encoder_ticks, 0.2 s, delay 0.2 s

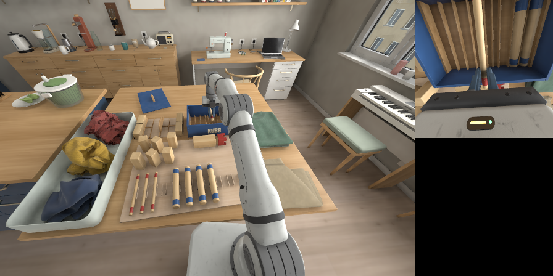R joints -13 58 47 0 79 5, 754 164 979, -6 -2 -100, 15 -99 1, 13. Torso joints 509. Base. Head 3 46. Camera 4 154 1542, 70 3 -72, 5 -100 0
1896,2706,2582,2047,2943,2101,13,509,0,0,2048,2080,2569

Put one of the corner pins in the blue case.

1896,2739,2633,2046,2857,2101,0,509,0,0,2048,2079,2569
